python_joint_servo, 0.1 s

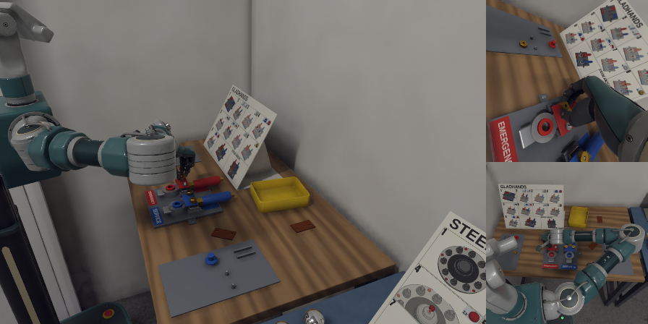R joints 102 60 -112 133 54 -53 56, 447 -101 945, 3 -2 -100, 86 50 1, 12, tips 14 34 124, 24 61 125, 6 61 125, -10 43 56, -22 42 51. Torso joints 680. Base. Camera 51 -1087 1530, 49 74 -46, 83 -56 -1
arm.servo_j([1.781, 1.049, -1.960, 2.323, 0.939, -0.928, 0.973])
arm.gripper.move(0.012)
arm.move_thumb(0.014, 0.034, 0.124)
arm.move_index(0.024, 0.061, 0.125)
arm.move_middle(0.006, 0.061, 0.125)
arm.move_ring(-0.010, 0.043, 0.056)
arm.move_little(-0.022, 0.042, 0.051)
torso.move(0.680)
base.move(0.000, 0.000, 0.000)

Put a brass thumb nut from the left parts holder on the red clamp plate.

arm.servo_j([1.709, 0.913, -1.887, 2.371, 0.794, -1.317, 1.522])
arm.gripper.move(0.000)
arm.move_thumb(0.016, 0.045, 0.120)
arm.move_index(0.022, 0.053, 0.122)
arm.move_middle(0.006, 0.053, 0.122)
arm.move_ring(-0.011, 0.043, 0.056)
arm.move_little(-0.021, 0.042, 0.050)
base.move(0.000, 0.000, 0.001)
